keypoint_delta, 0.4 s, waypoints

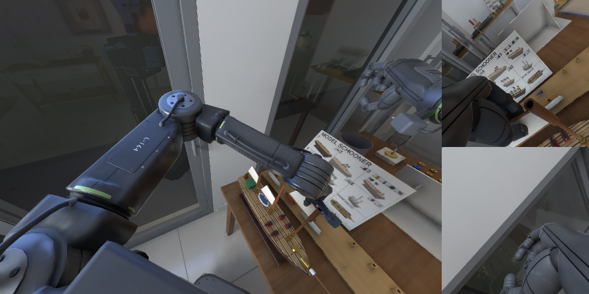R 298 136 306, 1 71 71, 1 -71 71, 11, tips 14 22 91, 15 56 91, 6 36 62, -8 33 56, -18 33 50. L 257 413 197, -1 100 0, -90 -1 -43, 1, tips 12 -31 105, 20 -44 106, 4 -45 105, -8 -36 47, -18 -35 42. Base. Camera 1516, 0 69 72, 100 0 0

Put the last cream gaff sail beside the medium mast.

R500500500500503497500497503t500499500i500500500m500500500r500501499l500500500 L503601499503500503495500499t502485495i498509496m500507497r500500500l500500500 B500500500
